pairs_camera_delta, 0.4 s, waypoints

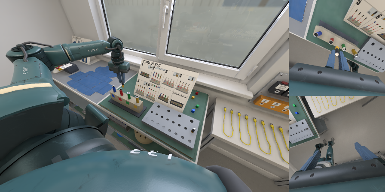R 481 73 56, 0 72 70, 79 43 -44, 110. L -142 -97 607, 0 72 69, 96 20 -21, 13. Base. Head 38 44. Camera 591, 0 -72 -70

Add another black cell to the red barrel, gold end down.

L: position x=-25 y=+2 z=+23 rotation rx=+0.2 ry=-0.2 rz=+0.1 grip=-4 | base forward=+0 left=+0 turn_left=+0.0 | head pan=-0.1 tilt=+0.0
